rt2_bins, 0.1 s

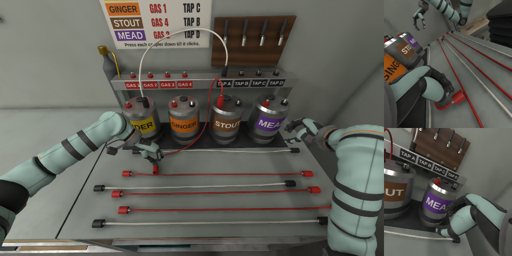R 535 -339 171, 35 27 -90, 89 -40 23, 34, tips 13 16 105, 17 63 106, 3 63 105. L 501 132 50, -27 -3 -96, -12 99 0, 0, tips 12 -47 96, 17 -39 98, 4 -39 95. Base. Head 0 32. Camera 215 -20 532, 70 1 -71, 0 -100 -1

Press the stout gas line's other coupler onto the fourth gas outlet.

0 128 128 128 128 128 128 146 128 128 128 128 128 128 128 128 128 128 128 128 128 128 128 172 128 121 128 128 134 127 128 133 127 128 128 128 128 128
